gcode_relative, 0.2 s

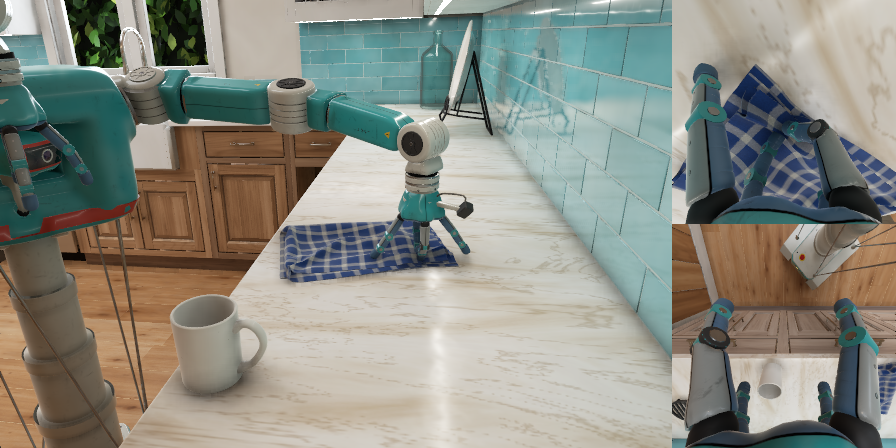R 418 0 233, 0 0 -100, 0 100 0, 126, tips 0 -73 123, 72 0 123, 0 72 123, -72 0 123. L 546 580 15, -1 1 -100, 83 -55 -1, 1, tips 0 6 121, 85 0 117, 0 -8 122, -85 0 118. Camera 1141 -23 401, -77 53 -36, 58 81 -3

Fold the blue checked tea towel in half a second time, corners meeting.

T2 G91 G1 X0.0 Y0.0 Z0.0 A0.0 B0.0 C0.0 S0.0
